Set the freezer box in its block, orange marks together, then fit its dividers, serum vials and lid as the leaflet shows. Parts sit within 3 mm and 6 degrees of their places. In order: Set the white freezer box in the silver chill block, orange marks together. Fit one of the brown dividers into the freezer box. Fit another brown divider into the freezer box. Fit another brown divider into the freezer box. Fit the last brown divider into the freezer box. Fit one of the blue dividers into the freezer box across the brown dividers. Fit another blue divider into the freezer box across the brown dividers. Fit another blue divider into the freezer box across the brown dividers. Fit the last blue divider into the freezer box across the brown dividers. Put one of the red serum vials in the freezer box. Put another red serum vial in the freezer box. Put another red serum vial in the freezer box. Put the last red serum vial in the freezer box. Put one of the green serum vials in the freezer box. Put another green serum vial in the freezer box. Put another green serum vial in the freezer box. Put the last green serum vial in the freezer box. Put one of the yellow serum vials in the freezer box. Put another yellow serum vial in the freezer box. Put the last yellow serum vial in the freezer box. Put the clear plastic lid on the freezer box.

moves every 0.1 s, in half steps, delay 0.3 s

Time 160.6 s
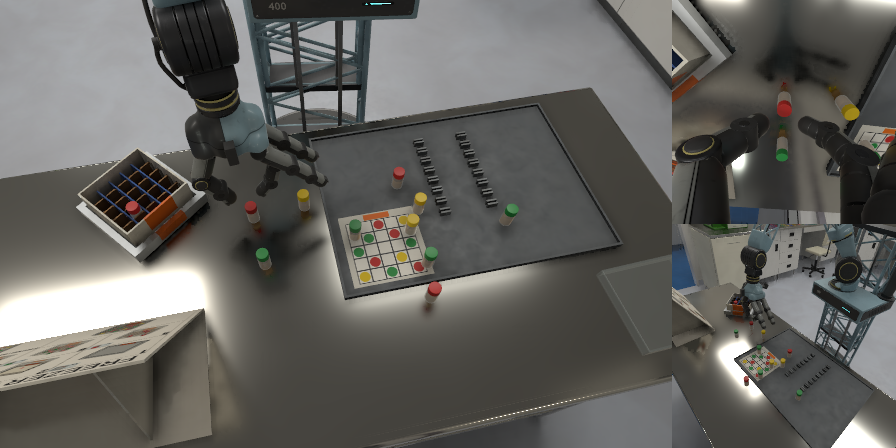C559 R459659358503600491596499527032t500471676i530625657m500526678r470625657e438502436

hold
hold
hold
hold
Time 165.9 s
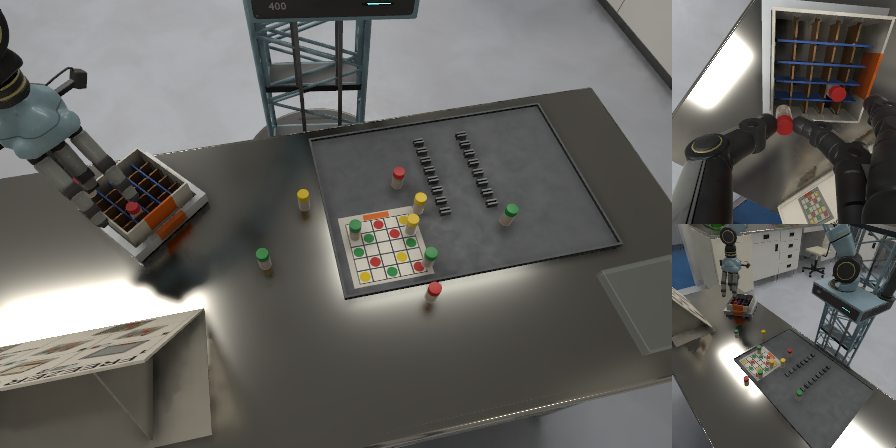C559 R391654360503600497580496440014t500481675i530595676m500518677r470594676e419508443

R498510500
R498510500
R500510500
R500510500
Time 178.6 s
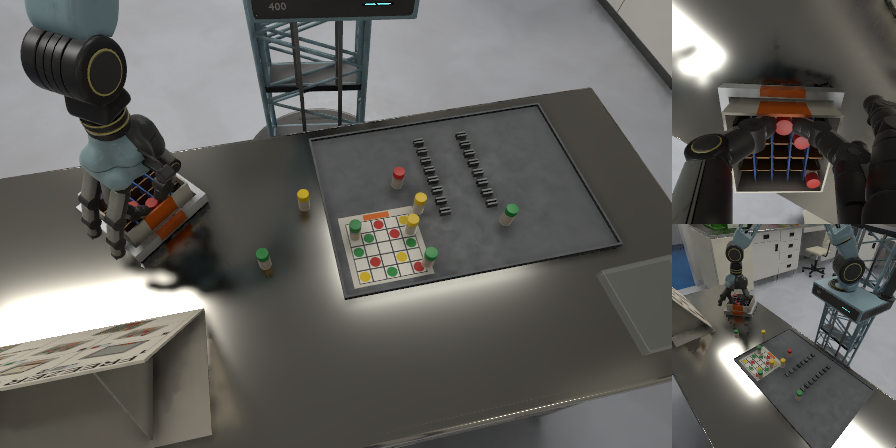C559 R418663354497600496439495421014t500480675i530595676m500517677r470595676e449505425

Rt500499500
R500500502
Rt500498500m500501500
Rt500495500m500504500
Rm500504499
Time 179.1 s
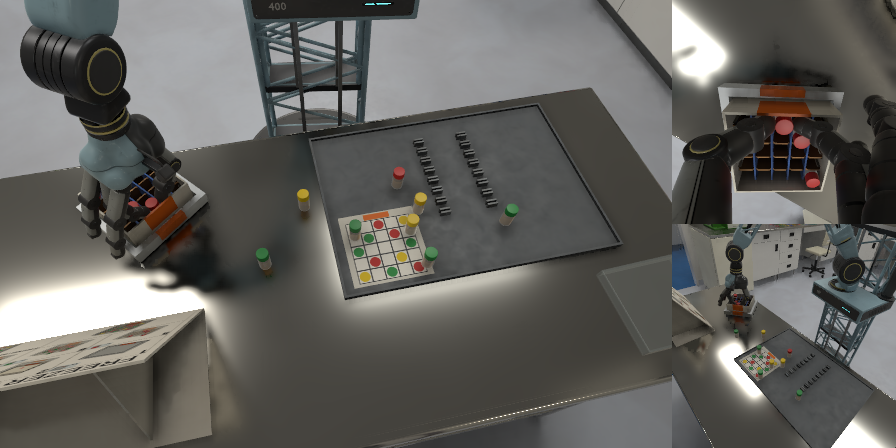C559 R418663354497600496439495421018t500479675i530595676m500520678r470595676e449505425

Rt500497500i500507497r500507497
R500498500t500499500i500517491m500501500r500517491
R500480500t500498501i500521487m500503501r500517490
R500456500i500518488r500516490
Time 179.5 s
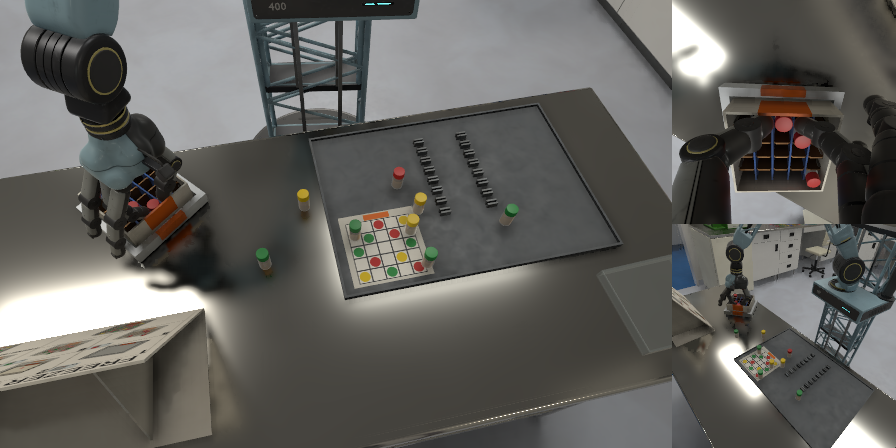C559 R418663355497600496439495421024t500475675i530595676m500522678r470595676e449504425

R525440506500506500500t500498500i500514489r500513490e524470539
R563436513502514500500t500498500r500512491
R596454519502522500500i500505495r500505495
R617480522502528498500i500503497
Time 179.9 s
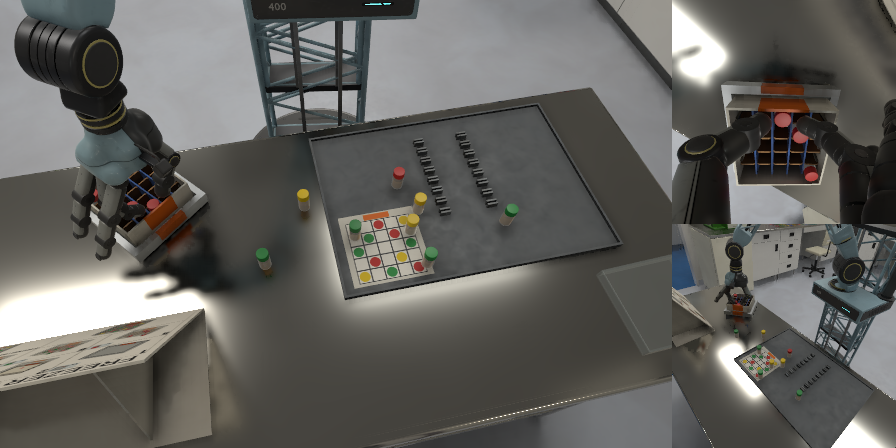C559 R418659354497600496439495421029t500473676i530615665m500525678r470612667e450503428

R629500524502530498500r500505496
R636506526502530498500r500506495
R637506525502530498500
R635504520502530498500r500504496
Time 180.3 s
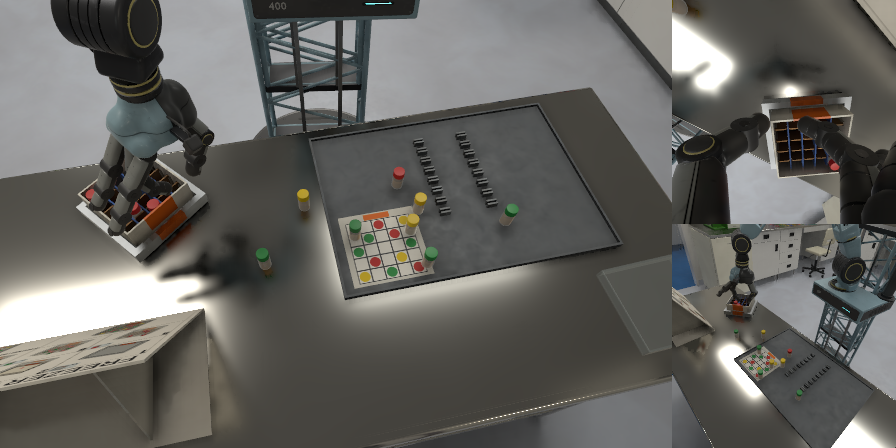C559 R437649358497600496428495431031t500471676i530623658m500526678r470619662e462495436

R632504518502530498500
R631506524502530498500
R632504526501530496500r500504496
R632504526501530496500
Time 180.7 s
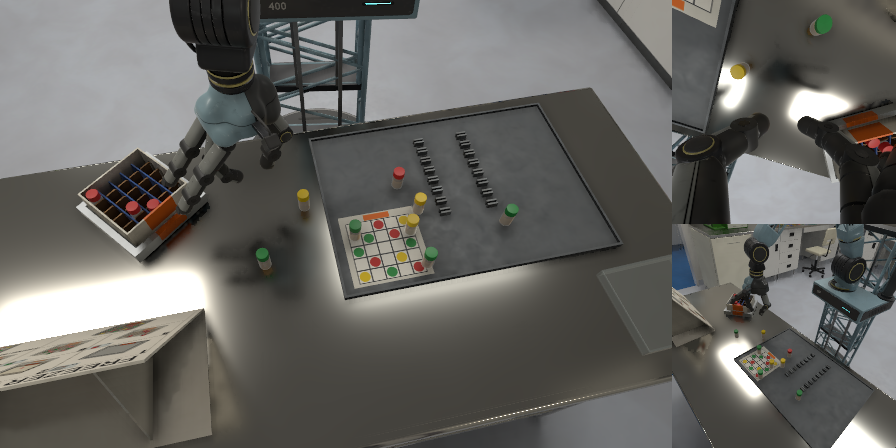C559 R465650363497600498414496449031t500471676i530624657m500526678r470624658e476493439

R633502524501532496500r500505496e544500507
R635502523502530498500r500505496e543502505
R621506522500526498500r500503497
R598512517499522496500
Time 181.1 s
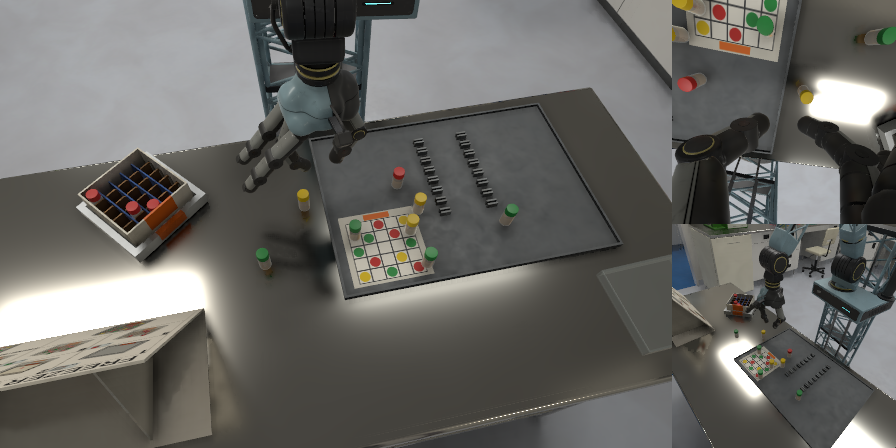C559 R494652369498600499405498470031t500471676i530624657m500526678r470621660e487492442

R566518510499516496500
R541522506502510498500r500503497
R523520503
R510516502500502498500
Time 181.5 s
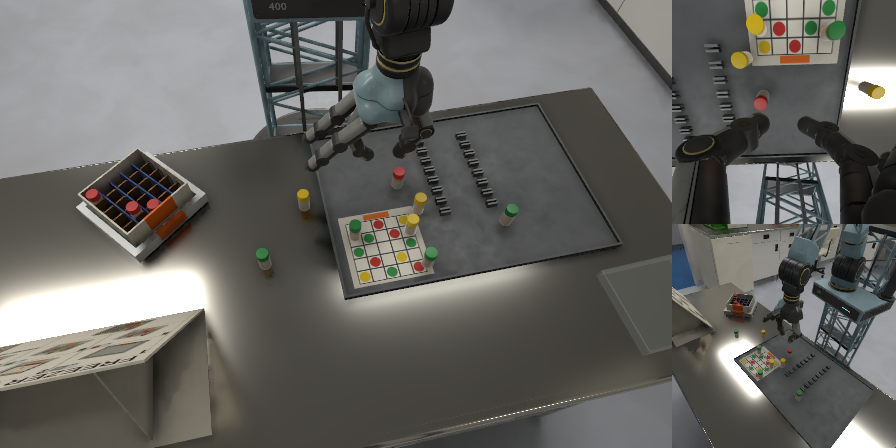C559 R519653374499600500401499490031t500471676i530624657m500526678r470623658e497493442

R502510502
hold
hold
R498500500
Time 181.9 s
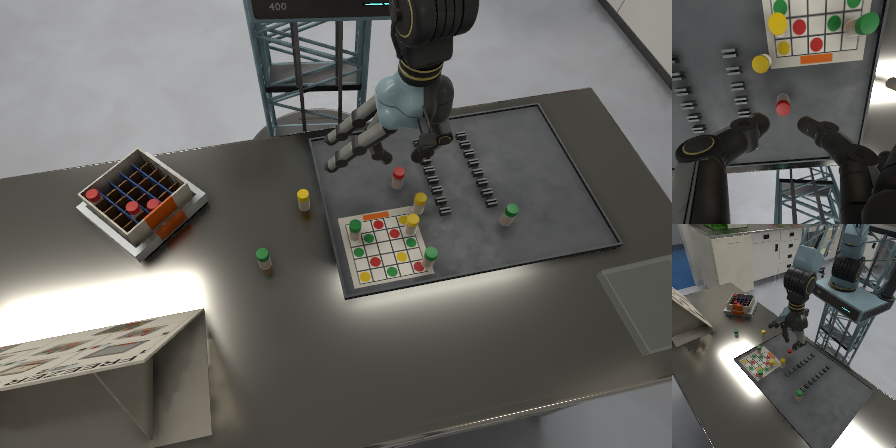C559 R526657375499600500400499495031t500471676i530624657m500526678r470622659e501495439

hold
hold
R500518498
R500534498
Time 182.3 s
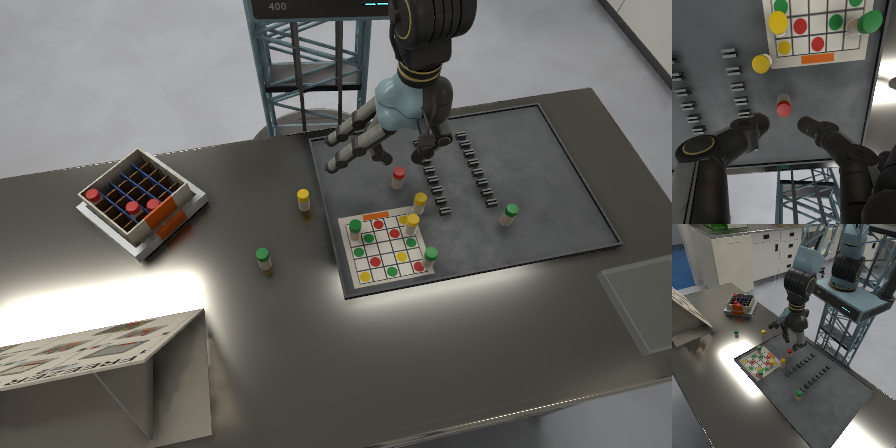C559 R526658375500600500400500495031t500471676i530624657m500526678r470623659e501495439

R499540496
R500536498
R500526500
R500518500
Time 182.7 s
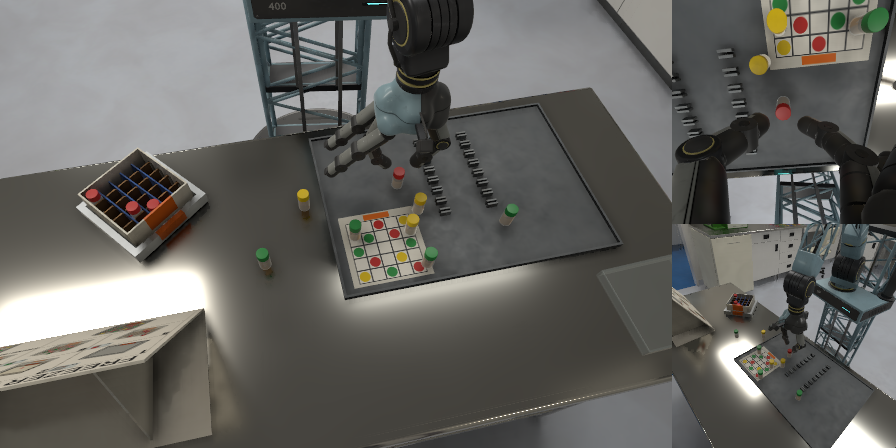C559 R526661375500600500400500495031t500471676i530624657m500526678r470623659e502496436

R500508502
Rt500502500m500498500r500502498
Rt500505500m500495500
Rt500509500m500495500
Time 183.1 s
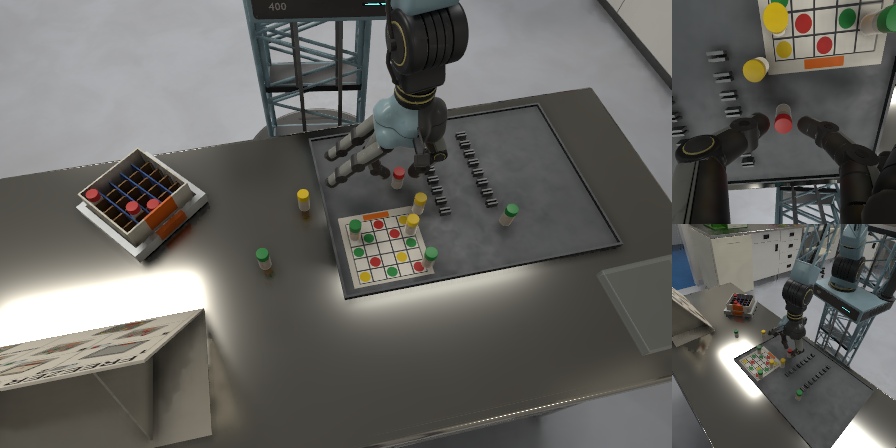C559 R526668374500600500400500495031t500471676i530624657m500526678r470623659e504499431

Rt500505500m500495500
Rt500505500m500495500
Rt500501500m500499500
Rt500510496i500497503m500485494r500501499
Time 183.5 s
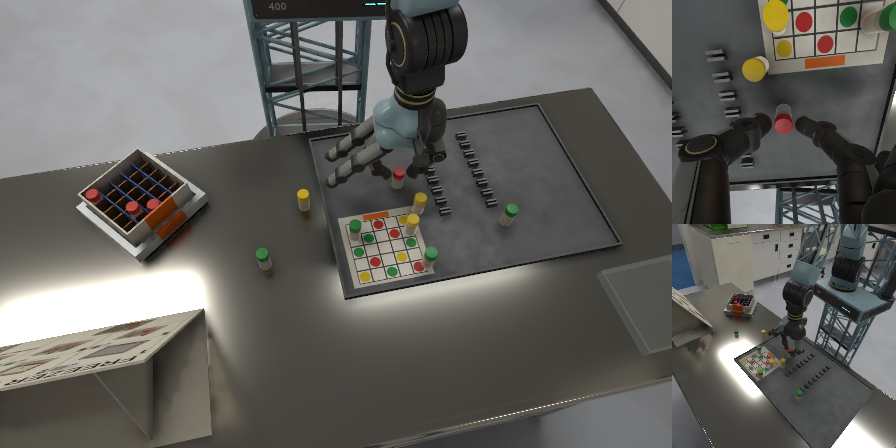C559 R526668375500600500400500495024t500475676i530624657m500522678r470622660e504499431

Rt500519492i500493506m500471486r500498502
R500496500t500524489m500465482r500494505
R498478498t500522490i500492506m500467483r500492506
R496454499t500522490i500492506r500491506
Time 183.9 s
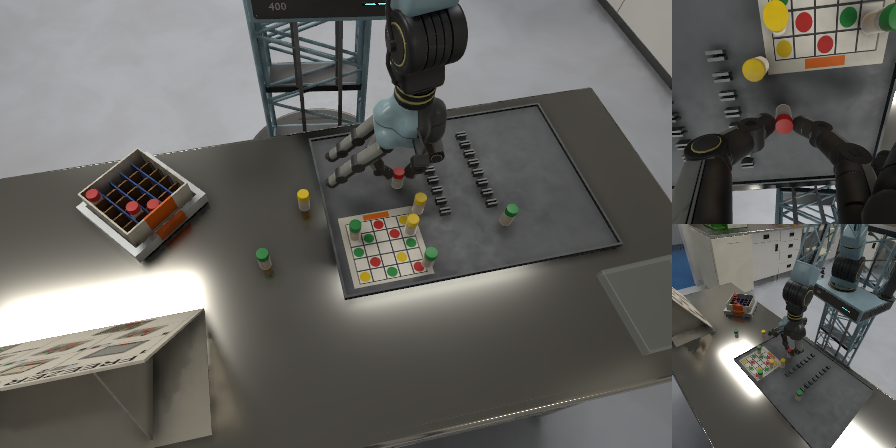C559 R526668375500600500400500495015t500479675i530623658m500518677r470621660e504499431

R480426501500504502500i500492506r500493505
R458414502498508502500t500521491i500492505r500492505
R419438502497514505500i500492505r500492505
R385474500497520507500i500492505m500468484
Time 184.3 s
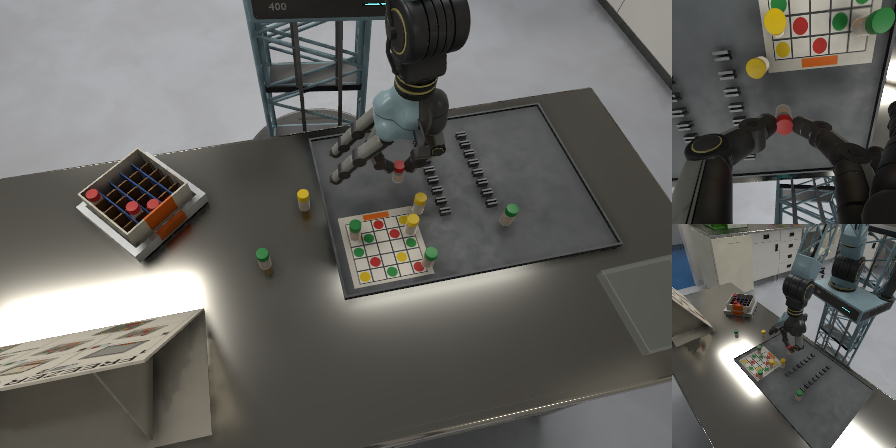C559 R525661374500600500400500495013t500481675i530614666m500518677r470611668e503497434

R368494496497522507500i500492505r500495503
R362496495497522507500i500492504r500496502
R362494499497522509500
R366496501497524509500
